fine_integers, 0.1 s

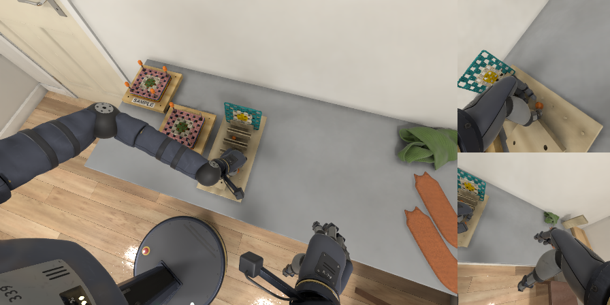R 432 -263 307, 0 0 -100, 100 0 0, 96, tips 15 -12 123, 21 106 124, 4 106 125, -13 107 122, -28 104 102. L 528 10 34, 0 0 -100, -100 1 0, 12, tips 15 -28 124, 15 -66 125, 6 -43 74, -10 -40 66, -22 -39 60. Base. Camera 368 -139 794, 23 27 -93, 67 -74 -5
43158,-26345,30722,-22221,-22200,8,9600,1495,-1195,12309,2111,10564,12424,395,10617,12530,-1254,10667,12163,-2815,10435,10223,52795,1020,3435,-22071,22323,68,1183,1499,-2791,12430,1520,-6614,12534,587,-4333,7377,-958,-3991,6600,-2155,-3929,5966,0,0,0

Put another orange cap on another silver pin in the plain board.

43155,-26349,30737,-22219,-22203,3,9600,1493,-1193,12310,2112,10562,12425,393,10616,12531,-1256,10666,12164,-2816,10434,10224,52911,1007,2321,-22068,22315,33,1127,1495,-2771,12431,1472,-6516,12519,572,-4358,7396,-957,-3991,6609,-2144,-3930,5975,6,5,0
